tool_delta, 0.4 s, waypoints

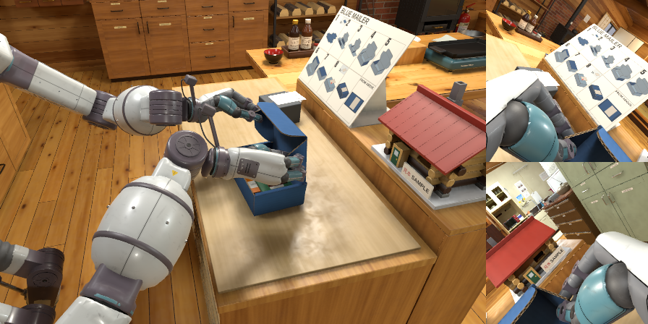R 109 450 657, 62 37 69, 75 0 -66, 0, tips 22 49 152, 28 67 154, 6 67 152. L 36 446 865, 92 37 -16, -17 0 -98, 0, tips 20 -49 152, 26 -67 154, 6 -67 153. Base. Camera 1388, 0 57 82, 100 1 0

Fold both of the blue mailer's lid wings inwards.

R503491507501500499501t502524490i501482493m500495498 L500509506499499500500t506475490i503519492m500505497 B500500500
